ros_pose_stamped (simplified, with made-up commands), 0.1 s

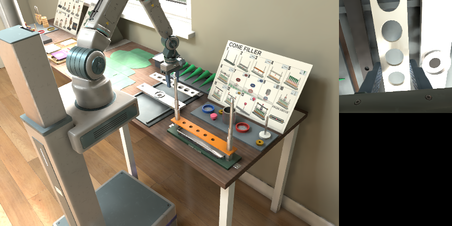R 507 -12 76, 0 0 -100, -99 10 0, 46. Base. Camera -470 -913 832, 59 57 -58, 66 -75 -7
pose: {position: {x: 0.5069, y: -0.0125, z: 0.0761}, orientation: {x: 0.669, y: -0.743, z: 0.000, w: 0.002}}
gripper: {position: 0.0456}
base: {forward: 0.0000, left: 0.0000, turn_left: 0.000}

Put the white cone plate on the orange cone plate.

pose: {position: {x: 0.4908, y: -0.0466, z: 0.1101}, orientation: {x: 0.669, y: -0.743, z: -0.001, w: 0.002}}
gripper: {position: 0.0355}
